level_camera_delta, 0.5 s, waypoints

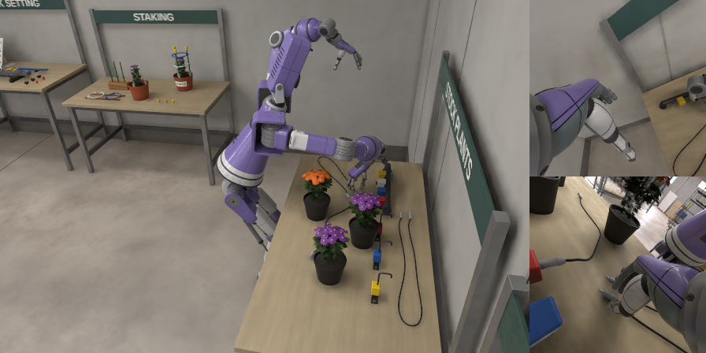R 391 1192 1700, 3 100 -4, -96 2 -29, 24, tips 15 27 124, 23 66 126, 6 66 125, -10 40 66. L 373 705 2050, 0 100 0, -100 0 4, 96, tips 15 12 123, 21 -106 124, 4 -106 125, -13 -107 122. Base. Camera 1231, -3 54 84, 100 5 0

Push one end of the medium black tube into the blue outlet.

R505525500500500500501t500500500i500500500m500500500r500500500 L500500500 B500500500
